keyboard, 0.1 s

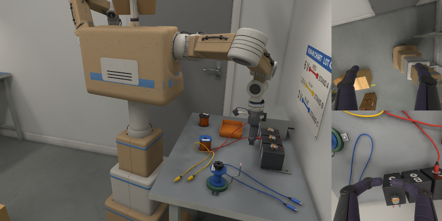R 353 497 838, 5 100 -3, 50 0 87, 16, tips 0 -16 130, 0 16 130. L -321 281 1549, 0 100 0, 89 0 -46, 126, tips 0 75 146, 0 -74 147. Base. Camera 604, 0 39 92, 100 1 0

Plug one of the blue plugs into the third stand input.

R> d1 f2 s27 e2 x1
